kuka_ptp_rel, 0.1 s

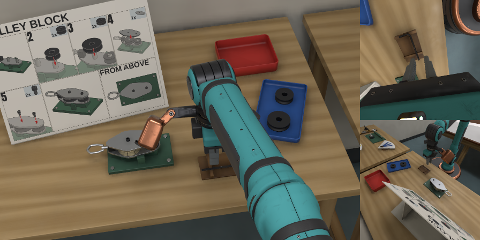R joints 58 -1 104 0 76 -79, 367 -498 923, 0 0 -100, -35 93 0, 22. Base. Camera 154 231 1877, 25 -63 -74, -95 -30 -6

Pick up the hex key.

; hold
